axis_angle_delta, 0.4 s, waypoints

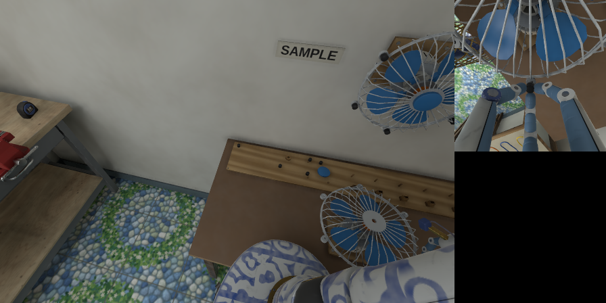R 250 -334 920, -1 4 -100, 47 -88 -4, 10, tips 0 -15 146, 13 8 147, -7 5 144. Base. Camera 14 168 1548, 61 14 -78, 23 -97 0

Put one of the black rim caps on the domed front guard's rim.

position: 0.1 0.0 -0.7; rotation: 0.28 -0.96 0.04 0.5; gripper: 0.1; thumb: 0.0 0.4 -0.2; index: -0.4 -0.6 -0.2; middle: 0.1 0.0 0.0
base: 0.0 0.0 0.0
